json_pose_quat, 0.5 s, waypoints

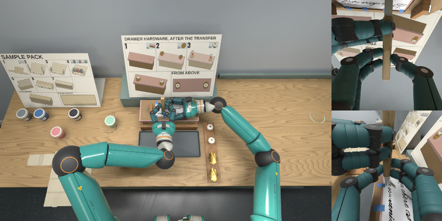R 609 86 174, -1 98 -20, 100 1 0, 8, tips 0 -13 144, 12 13 145, -12 11 145. L 604 91 226, 98 3 -20, -3 100 1, 10, tips 0 14 145, 12 -13 146, -12 -13 145. Base. Camera 248 78 956, 42 0 -91, 0 -100 0
{"right": {"position": [0.609, 0.086, 0.174], "rotation": [0.449, -0.546, -0.550, -0.446], "gripper": 0.008, "thumb": [0.000, -0.013, 0.144], "index": [0.012, 0.013, 0.145], "middle": [-0.012, 0.011, 0.145]}, "left": {"position": [0.604, 0.091, 0.226], "rotation": [0.634, -0.009, 0.773, 0.015], "gripper": 0.010, "thumb": [0.000, 0.014, 0.145], "index": [0.012, -0.013, 0.146], "middle": [-0.012, -0.013, 0.145]}, "base": [0.000, 0.000, 0.000]}

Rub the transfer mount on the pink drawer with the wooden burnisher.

{"right": {"position": [0.610, 0.029, 0.172], "rotation": [0.448, -0.546, -0.550, -0.446], "gripper": 0.000, "thumb": [0.000, 0.009, 0.133], "index": [0.012, -0.009, 0.134], "middle": [-0.012, -0.006, 0.137]}, "left": {"position": [0.607, 0.036, 0.223], "rotation": [0.632, -0.008, 0.775, 0.018], "gripper": 0.000, "thumb": [0.000, -0.012, 0.131], "index": [0.012, 0.008, 0.136], "middle": [-0.012, 0.007, 0.136]}}
